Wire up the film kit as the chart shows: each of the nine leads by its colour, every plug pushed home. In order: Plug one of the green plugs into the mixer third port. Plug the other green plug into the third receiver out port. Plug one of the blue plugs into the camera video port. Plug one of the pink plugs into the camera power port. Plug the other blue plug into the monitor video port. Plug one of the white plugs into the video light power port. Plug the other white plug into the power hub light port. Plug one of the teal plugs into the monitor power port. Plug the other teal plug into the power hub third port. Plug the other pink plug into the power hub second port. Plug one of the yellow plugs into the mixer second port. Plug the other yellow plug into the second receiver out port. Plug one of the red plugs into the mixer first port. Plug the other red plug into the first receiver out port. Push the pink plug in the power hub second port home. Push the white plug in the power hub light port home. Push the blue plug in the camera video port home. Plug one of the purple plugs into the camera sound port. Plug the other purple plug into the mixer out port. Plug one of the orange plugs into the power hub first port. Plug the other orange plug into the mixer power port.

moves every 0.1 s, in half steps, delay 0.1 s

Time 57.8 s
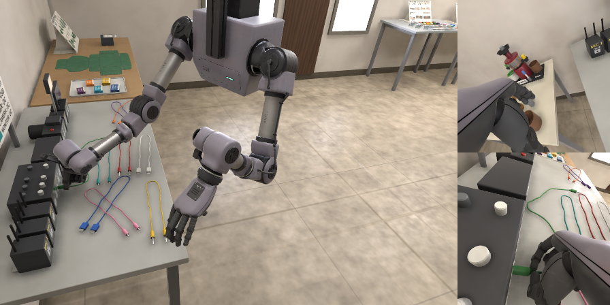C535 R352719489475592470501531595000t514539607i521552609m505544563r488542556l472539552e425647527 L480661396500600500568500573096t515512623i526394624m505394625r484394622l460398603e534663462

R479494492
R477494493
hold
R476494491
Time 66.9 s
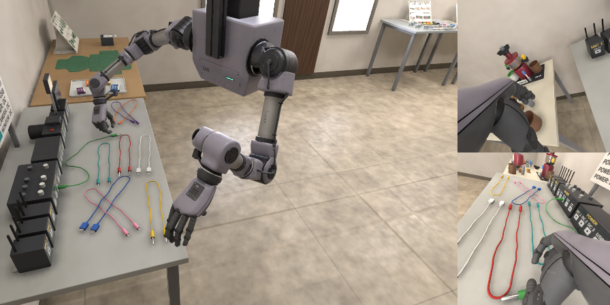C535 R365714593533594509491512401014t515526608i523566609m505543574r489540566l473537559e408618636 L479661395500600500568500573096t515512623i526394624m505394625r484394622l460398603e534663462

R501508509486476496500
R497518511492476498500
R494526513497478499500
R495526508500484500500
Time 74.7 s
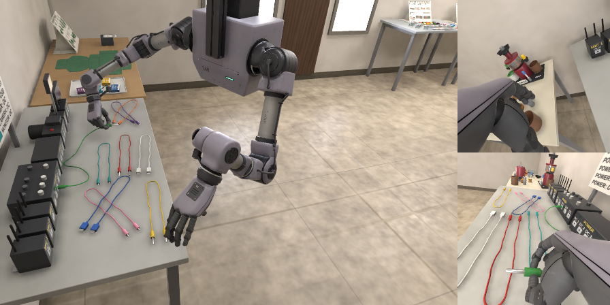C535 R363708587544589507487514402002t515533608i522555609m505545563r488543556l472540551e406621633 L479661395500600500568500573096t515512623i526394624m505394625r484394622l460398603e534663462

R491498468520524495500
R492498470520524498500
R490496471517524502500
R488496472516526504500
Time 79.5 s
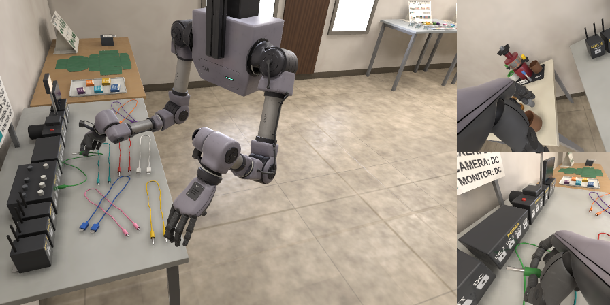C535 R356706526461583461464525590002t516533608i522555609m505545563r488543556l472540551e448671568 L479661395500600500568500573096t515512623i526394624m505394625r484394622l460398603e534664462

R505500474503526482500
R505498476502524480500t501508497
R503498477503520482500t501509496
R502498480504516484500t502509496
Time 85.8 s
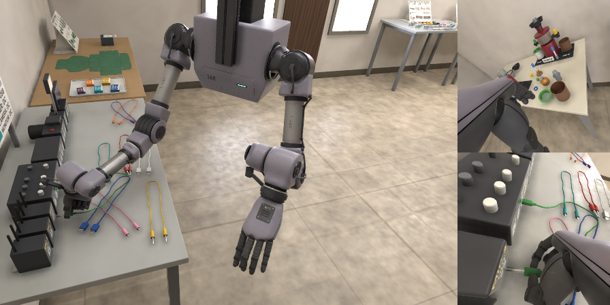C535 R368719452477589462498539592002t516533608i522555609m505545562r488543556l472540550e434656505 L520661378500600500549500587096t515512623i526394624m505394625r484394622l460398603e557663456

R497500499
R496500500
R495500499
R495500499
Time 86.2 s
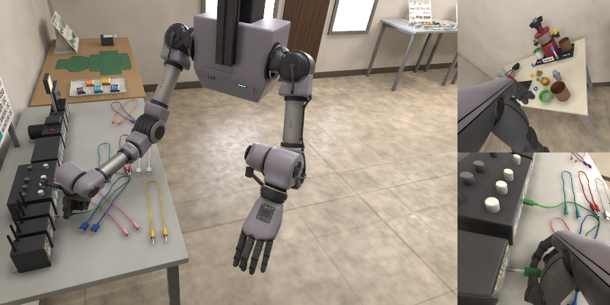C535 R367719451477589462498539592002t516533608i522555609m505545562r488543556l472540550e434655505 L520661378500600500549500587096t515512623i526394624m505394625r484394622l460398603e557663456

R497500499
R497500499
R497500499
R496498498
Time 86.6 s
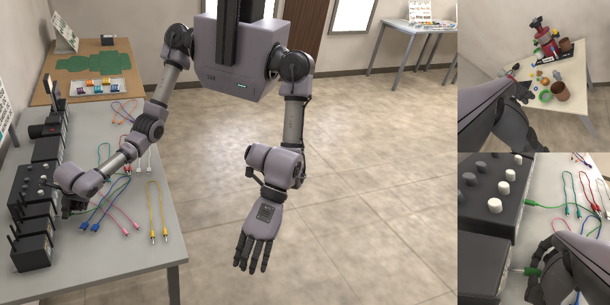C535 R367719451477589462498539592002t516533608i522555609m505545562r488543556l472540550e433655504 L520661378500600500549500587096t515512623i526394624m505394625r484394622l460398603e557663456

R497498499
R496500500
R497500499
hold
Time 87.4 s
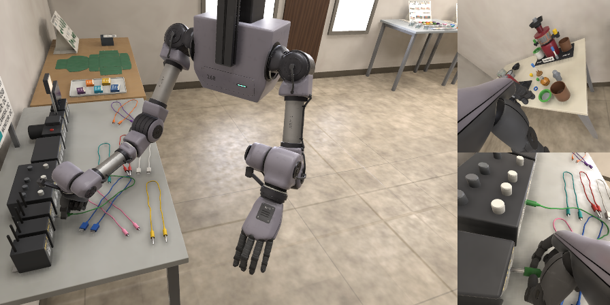C535 R366719451477589462498539592002t516533608i522555609m505545562r488543556l472540550e432654504 L520661378500600500549500587096t515512623i526394624m505394625r484394622l460398603e557663456

R495500499
R495500499
R495500499
R494498497t503509496i499492496l500500501
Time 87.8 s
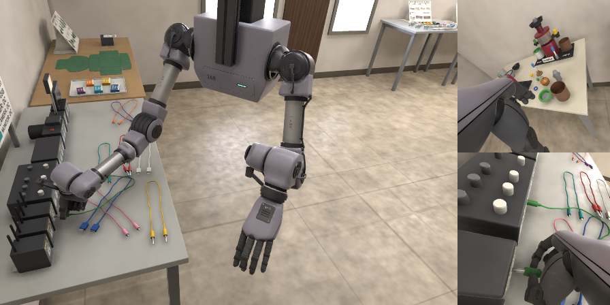C535 R365719450477590462498539592002t516533608i522555609m505545562r488543556l472540550e432654503 L520661378500600500549500587096t515512623i526394624m505394625r484394622l460398603e557663456

R492498498t503511495i499490494
R492500498t503513494i499488493
R493500500t504515493i499487492
R492500498t504516492i499485491
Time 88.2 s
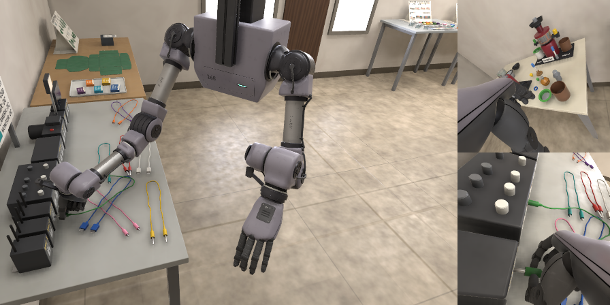C535 R365719450477589462498539592001t515534607i522555609m505545562r488543556l472540551e431653503 L520661378500600500549500587096t515512623i526394624m505394625r484394622l460398603e557663456

R492500498t505518491i499484489
R489498497501500502500
R489498497
R487498498
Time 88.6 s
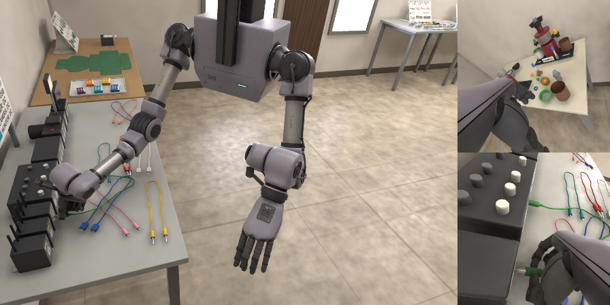C535 R364719450477590462498538592001t514534607i522555608m505545562r488543556l472540551e431653502 L520661378500600500549500587096t515512623i526394624m505394625r484394622l460398603e558663456

R486498496
R485498495
hold
R495498499
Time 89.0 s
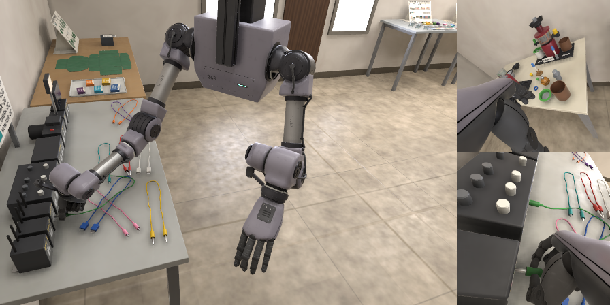C535 R364720450477590462498538592001t514534607i522555608m505545562r488543556l472540551e430652502 L520661378500600500549500587096t515512623i526394624m505394625r484394622l460398603e558663456

R496496500
hold
hold
hold
hold
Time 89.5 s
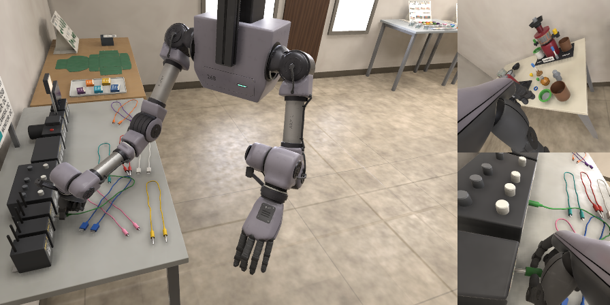C535 R364719450476589462498539592001t514534607i522555608m505545562r488543556l472540551e431653502 L520661378500600500549500587096t515512623i526394624m505394625r484394622l460398603e557663456

R497498499
hold
hold
hold
R497500499
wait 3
Rt506517492i499485491
Rt503508497i499492496
Rt499500500i500499500
Rt500499500i500501500
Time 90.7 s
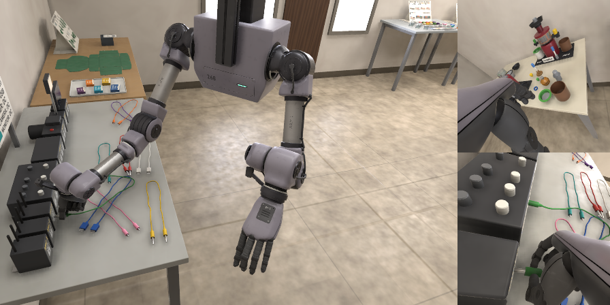C535 R364719450476589462498539592001t515534608i522555609m505545562r488543556l472540551e431653503 L520661378500600500549500587096t515512623i526394624m505394625r484394622l460398603e557663456

hold
R500500500t501500499i500501499
Rt501499500
Rt501495500i501506500m500500501r500500501l500500501
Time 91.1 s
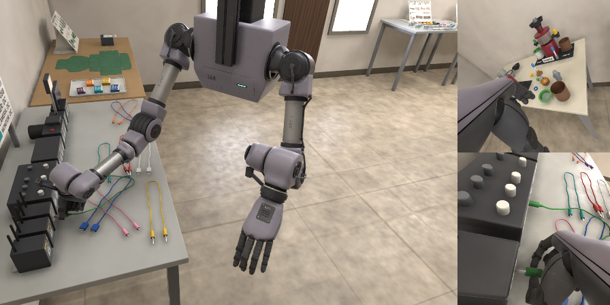C535 R364719450476589462498539592004t514532607i522557609m505545562r488543556l472540551e431653503 L520661378500600500549500587096t515512623i526394624m505394625r484394622l460398603e557663456

Rt501493501i501509501m500499506r500499505l500499504
Rt501494501i501507501m500500507l500499504
Rt500499501m500500506r500499505l500499505
R503500501t500502500m500500506r500499505l500499504
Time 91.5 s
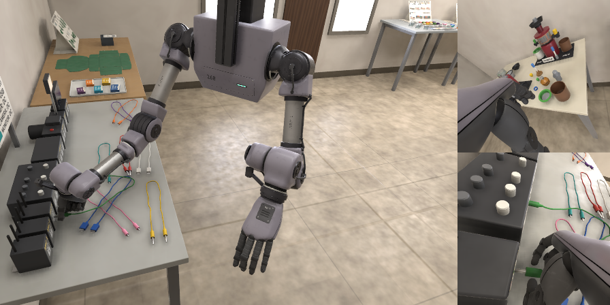C535 R364719450476589462498539592014t515525608i523565609m505544568r488542560l473539555e431653503 L520661378500600500549500587096t515512623i526394624m505394625r484394622l460398603e557663456

R506500503m500499505r500499505l500499504
R512502505l500499502
R515502503r500499502l500499501
R516500504
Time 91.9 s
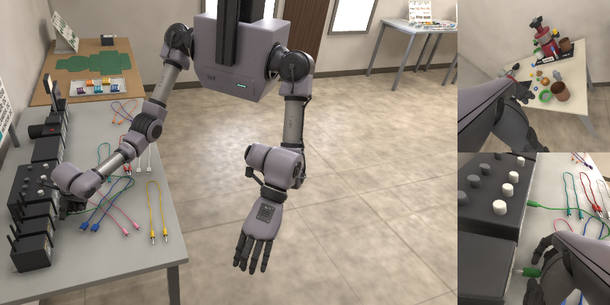C535 R366719451477590462498539592012t515527608i523565609m505543574r489541566l473538559e433655504 L520661378500600500549500587096t515512623i526394624m505394625r484394622l460398603e557663456

R516500507
R511500507
hold
hold
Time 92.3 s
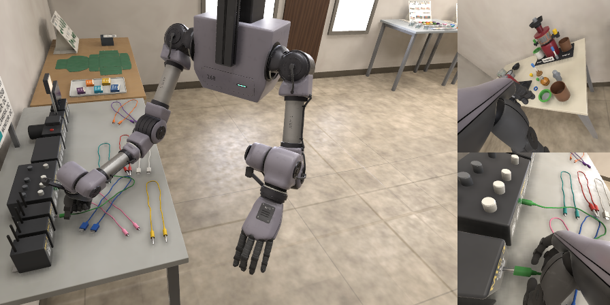C535 R369719452477589462498539592011t515528608i523565609m505543574r489540566l473538559e435657506 L520661378500600500549500587096t515512623i526394624m505394625r484394622l460398603e557663456

hold
Rt500503500i499496500
Rt500504500i499495500
hold
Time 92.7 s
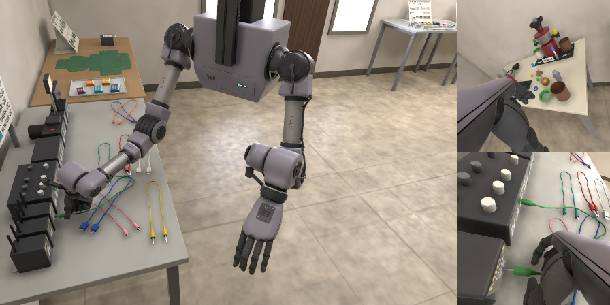C535 R369719452477589462498539592009t515529608i522563610m505543574r489540566l473538559e435657506 L520661378500600500549500587096t515512623i526394624m505394625r484394622l460398603e557663456

Rt500503500i499495500
Ri499495500
Rt500502500i499495500
Rt500503500i499495500
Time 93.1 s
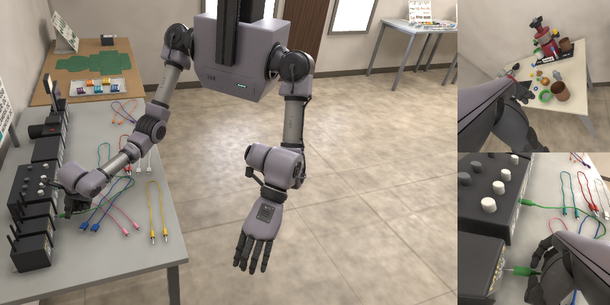C535 R369719452477589462498539592002t515533608i522556610m505543574r489540566l473538559e435657506 L520661378500600500549500587096t515512623i526394624m505394625r484394622l460398603e557663456

Rt500504500i499495500
Rt500504500i499495500
Rt501500500i500499500
Rt502507496i500493495m500500499r500500498l500500499
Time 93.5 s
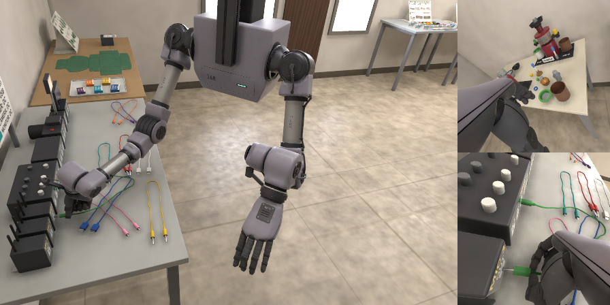C535 R369719452477589462498539592000t515534609i521553611m505543574r489540566l473538559e435657506 L520661378500600500549500587096t515512623i526394624m505394625r484394622l460398603e557663456

Rt503514492i499487490m500500497r500500497l500500497
Rt503520489i499482486r500500497
Rt502514494i499486491m500500497r500500497
Rt502513494i499486490m500500497r500500497l500500498
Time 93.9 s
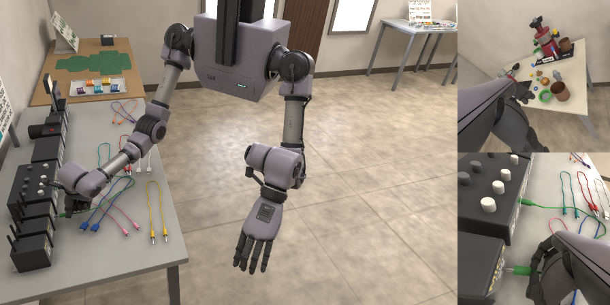C535 R369719452477590462498539592000t515538607i521552610m505543571r489540563l473538556e435657506 L520661378500600500549500587096t515512623i526394624m505394625r484394622l460398603e557663456

Rt503515493i499484488m500500497r500500497l500500498
Rt503517491i498482486m500500497r500500497l500500498
Rm500500497r500501497l500501498
R499500498m500500497r500501497l500501498
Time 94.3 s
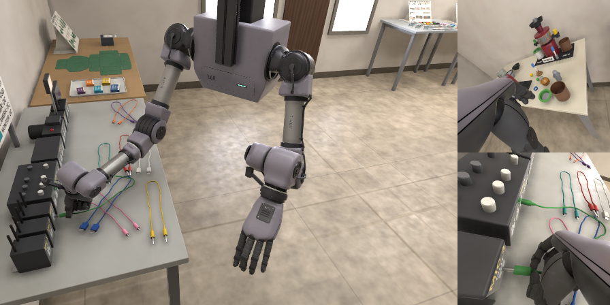C535 R369719452477590462498539592000t515538607i521552610m505543567r489540559l473538554e435657506 L520661378500600500549500587096t515512623i526394624m505394625r484394622l460398603e557663456

R496498498m500500497l500501498
R494498497
R492498495m500501498r500501499l500501499
R491498496
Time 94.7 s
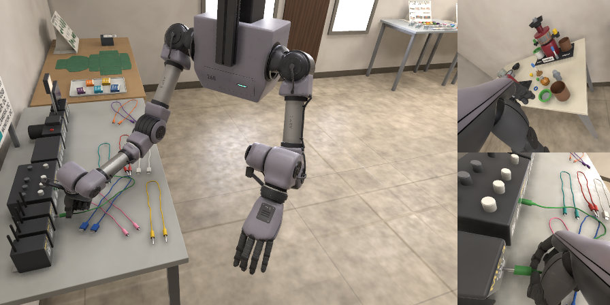C535 R369720452477590462498538592000t514539606i521552610m505544564r488541557l473539552e434656505 L520661378500600500549500587096t515512623i526394624m505394625r484394622l460398603e557663456

R490496494
R488496495m500501499r500501499l500501499
R485496495
R484496493
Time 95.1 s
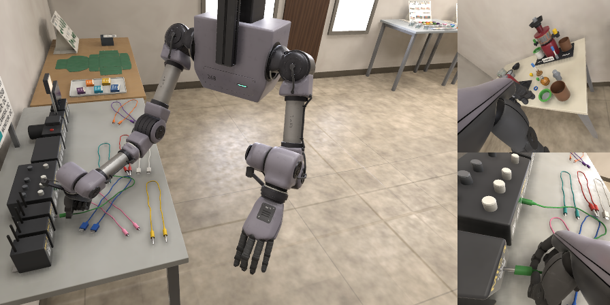C535 R368720452477590462499538592000t513539606i521552610m505545562r488543556l472540551e434655505 L520661378500600500549500587096t515512623i526394624m505394625r484394622l460398603e558663456

hold
R484494493
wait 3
R483494494
R480494493
hold
hold
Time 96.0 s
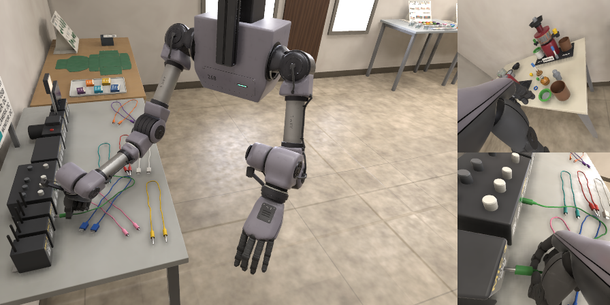C535 R368720452477590463499538592000t513539606i521552609m505545562r488543555l472540551e433655504 L521661378500600500549500587096t515512623i526394624m505394625r484394622l460398603e558663456

R477494493
R475494494
R475492494
R474492492
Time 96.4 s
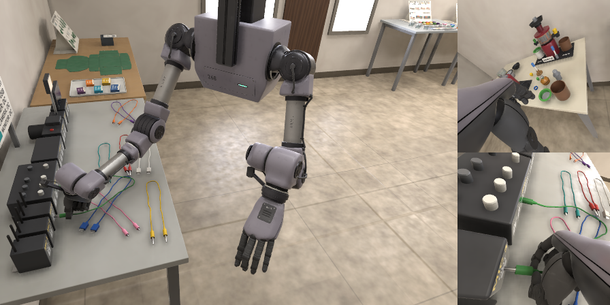C535 R368720452477590463499538592000t513539606i521552609m505545562r488543555l472540551e433655504 L521661378500600500549500587096t515512623i526394624m505394625r484394622l460398603e558663456

R473492493
R472492491
hold
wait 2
R477490493
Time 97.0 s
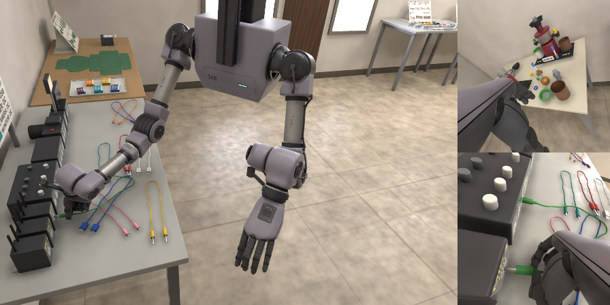C535 R368721452477590463499538592000t513539606i521552608m505545562r488543555l472540551e433654504 L521661378500600500549500587096t515512623i526394624m505394625r484394622l460398603e557663456

R483490494
R488490495
R494492497
R499494498
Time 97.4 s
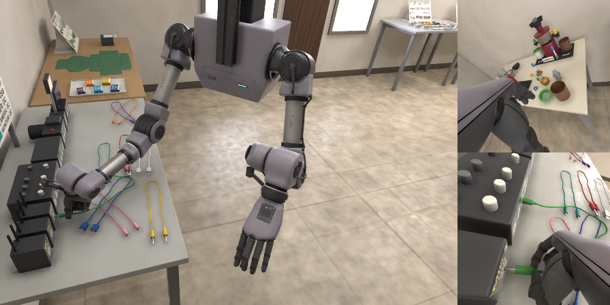C535 R368720452476590462499539592000t513539606i521552609m505545562r488543555l472540551e434656505 L520661378500600500549500587096t515512623i526394624m505394625r484394622l460398603e557663456

R505494501
hold
hold
hold
